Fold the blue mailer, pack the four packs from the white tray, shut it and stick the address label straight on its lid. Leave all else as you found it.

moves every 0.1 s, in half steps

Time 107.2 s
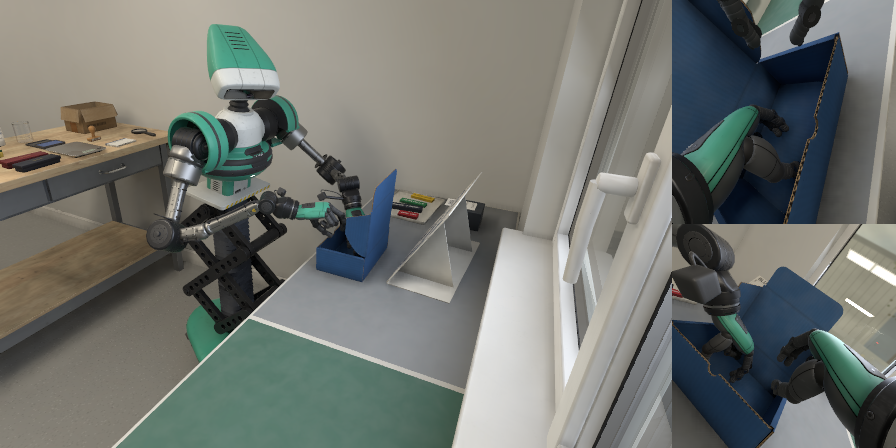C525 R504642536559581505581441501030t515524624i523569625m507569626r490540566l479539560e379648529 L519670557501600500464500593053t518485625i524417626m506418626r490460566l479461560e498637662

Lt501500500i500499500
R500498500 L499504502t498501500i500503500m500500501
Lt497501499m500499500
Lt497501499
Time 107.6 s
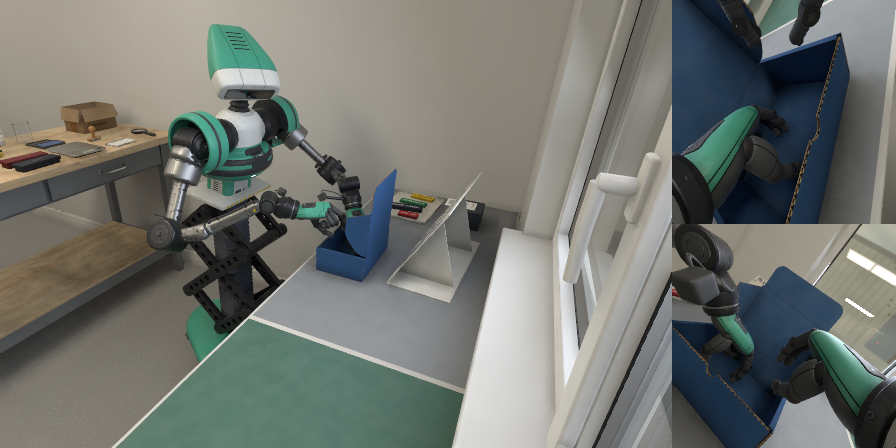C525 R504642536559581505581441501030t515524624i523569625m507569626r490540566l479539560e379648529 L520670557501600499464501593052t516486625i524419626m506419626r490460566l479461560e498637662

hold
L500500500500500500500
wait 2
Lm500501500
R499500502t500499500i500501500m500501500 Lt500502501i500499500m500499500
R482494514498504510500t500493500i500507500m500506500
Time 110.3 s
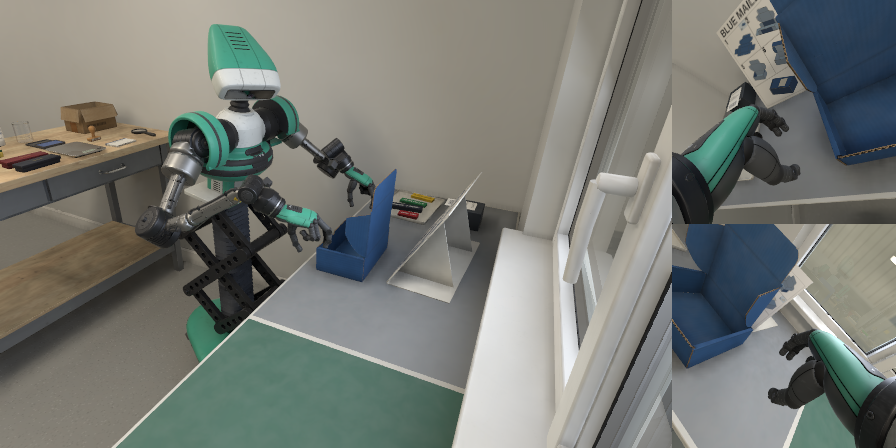C525 R489634496526597501597474502056t514512624i523582625m507582626r490540566l479539560e381632510 L528646599505600498401506514056t515489624i524418626m506418626r490460566l479461560e497636681

L544506553500462500500
L544506553500462500500
L544510553502462501500
L543514550502462501500
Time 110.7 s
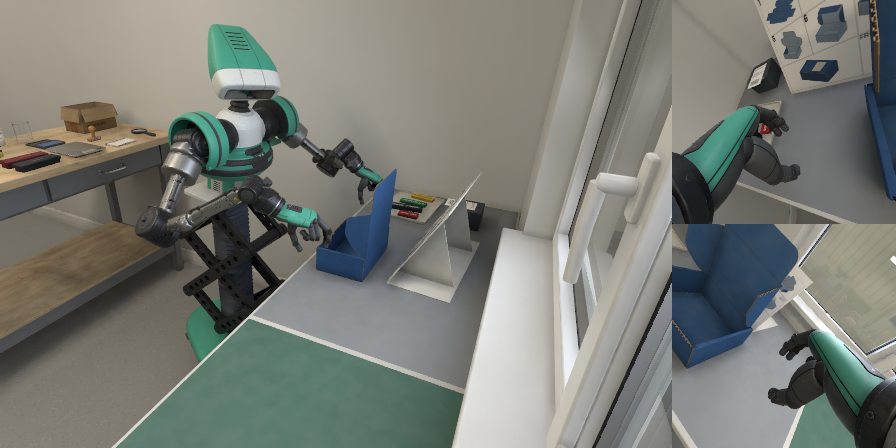C525 R489634496526597501597474502056t514512624i523582625m507582626r490540566l479539560e381632510 L538647611505600500401505486056t515489624i524418626m506418626r490460566l479461560e496636684

L543514550500462500500e500494511
L545514551500462500500e513474522
L545512551500462500500e525454531
L544514553500462500500e527450530
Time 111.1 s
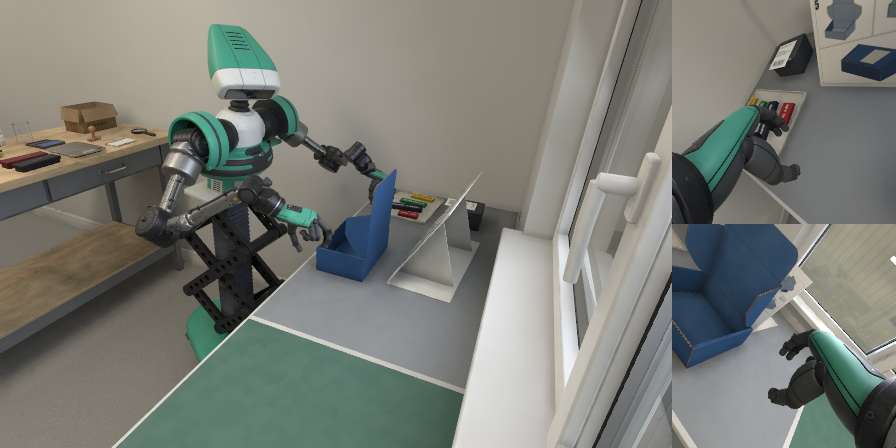C525 R489634496526597501597474502056t514512624i523582625m507582626r490540566l479539560e381632511 L547651622504600501409504458056t515489624i524418626m506418626r490460566l479461560e498631688

L544512553500462500500e523456524
L545512551500462500500e517462517
L543512550499462502500e515466510
L543514550499462502500e512472507
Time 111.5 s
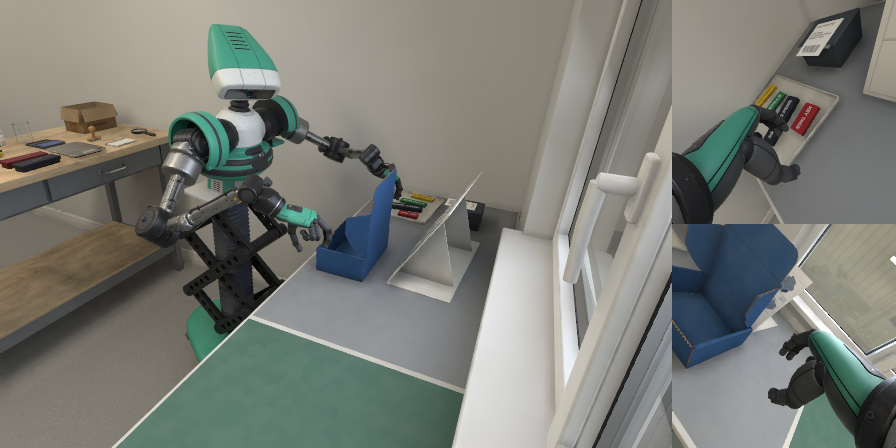C525 R489633496526597501597474502056t514512624i523582625m507582626r490540566l479539560e381632510 L557654633503600502425504434056t515489624i524418626m506418626r490460566l479461560e503622692

L542514552500462500500e512478502
L545512551500462500500e511480500
L543514550500464500500e511486493
L543514550500464500500e510490491
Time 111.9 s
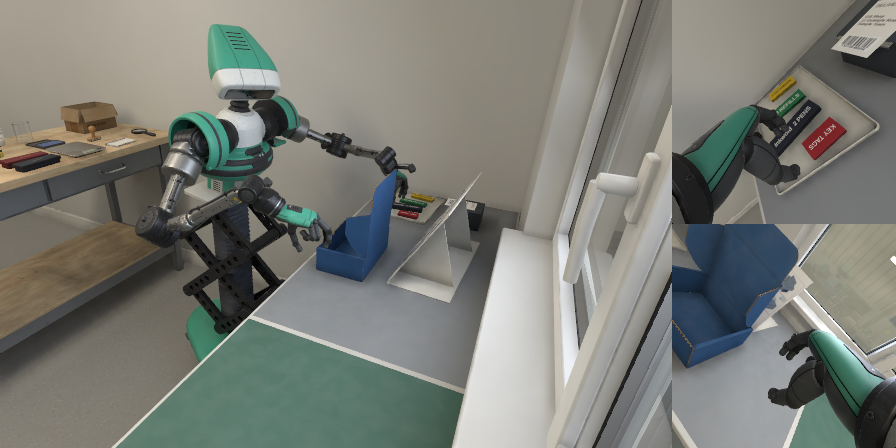C525 R489634496526597501597474502056t514512624i523582625m507582626r490540566l479539560e381632510 L567657644502600503446503416056t515489624i524418626m506418626r490460566l479461560e505618692

L543514550500462500500e510492485
L539524545500466500500
L531536537500472500500
L519532524500484500500
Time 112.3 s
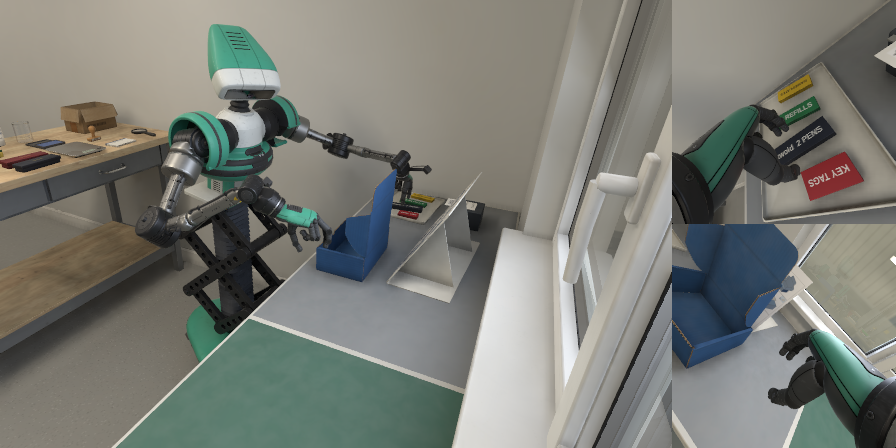C525 R489634496526597501597474502056t514512624i523582625m507582626r490540566l479539560e381632510 L575663653500600503468503405056t515489624i524418626m506418626r490460566l479461560e507618688

L507514509
hold
hold
hold
